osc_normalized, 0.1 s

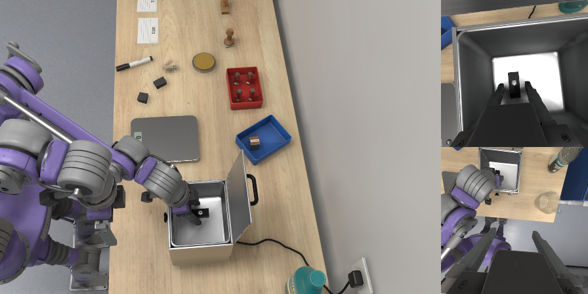R 329 -251 413, 0 0 -100, 0 -100 0, 80. L 506 -140 108, 33 0 -95, 0 -100 0, 46. Camera 483 -554 1272, 8 46 -88, 100 -9 4

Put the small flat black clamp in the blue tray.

[0.000, 0.000, 0.000, 0.000, 0.000, 0.000, -1.00, 0.000, 0.000, 0.000, 0.000, 0.000, 0.000, 0.86]
